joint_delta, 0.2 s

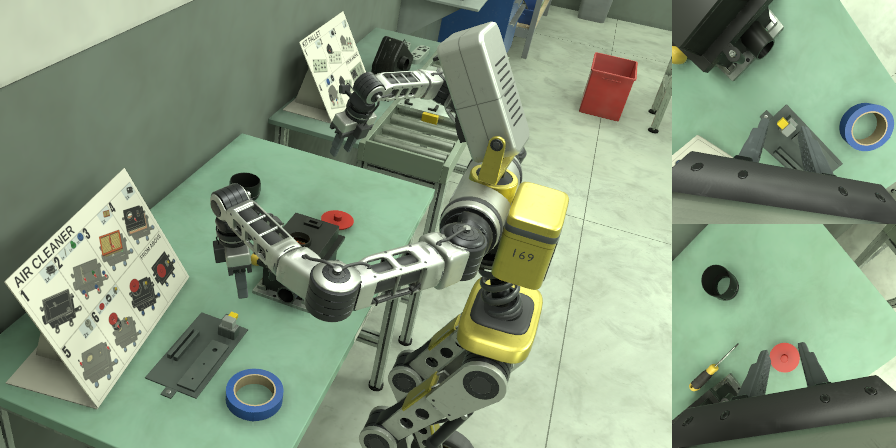R joints 105 47 -88 111 -94 98 88, 457 -205 202, 28 -13 -95, -44 -90 -1, 39. L joints 93 60 -87 87 -81 99 -117, 457 337 127, -11 -8 -99, -57 82 0, 42. Torso joints 393. Base. Camera -61 1363 1075, 25 -79 -56, -92 -38 11

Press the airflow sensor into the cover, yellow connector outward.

R501596518534478457300502 L486522505461510484620502 B500500500
